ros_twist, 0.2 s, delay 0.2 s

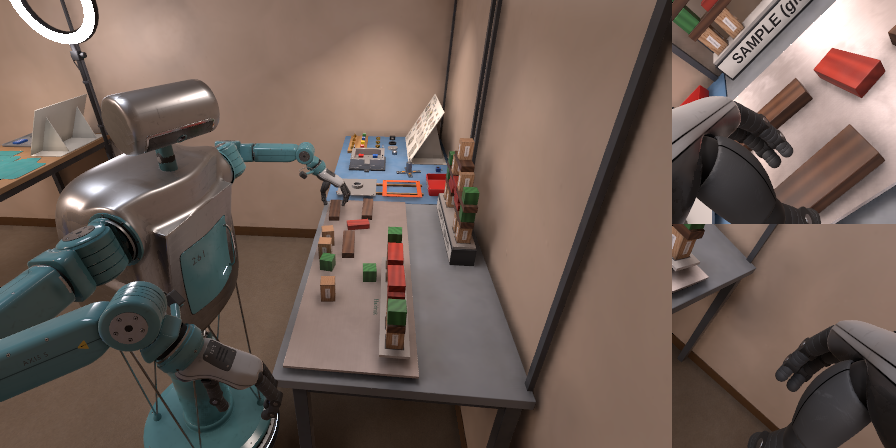R 453 -370 202, 1 0 -100, 98 21 1, 53, tips 15 13 124, 21 81 125, 4 81 125. L 309 595 44, -1 1 -100, -97 -23 1, 53, tips 15 -13 124, 21 -81 125, 4 -81 126. Base. Camera 698 -674 729, -25 82 -51, 96 28 -3

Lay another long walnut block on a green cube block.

right_twist: {linear: {x: 0.000, y: 0.000, z: 0.000}, angular: {x: 0.00, y: 0.00, z: 0.00}}
right_gripper: {position: 0.053}
right_thumb: {thumb_x: 0.000, thumb_y: 0.000, thumb_z: 0.000}
right_index: {index_x: 0.000, index_y: 0.000, index_z: 0.000}
right_middle: {middle_x: 0.000, middle_y: 0.000, middle_z: 0.000}
left_twist: {linear: {x: 0.001, y: 0.001, z: -0.018}, angular: {x: 0.00, y: 0.00, z: 0.00}}
left_gripper: {position: 0.053}
left_thumb: {thumb_x: 0.000, thumb_y: 0.000, thumb_z: 0.000}
left_index: {index_x: 0.000, index_y: 0.000, index_z: 0.000}
left_middle: {middle_x: 0.000, middle_y: 0.000, middle_z: 0.000}
cmd_vel: {linear: {x: 0.000, y: 0.000}, angular: {z: 0.00}}
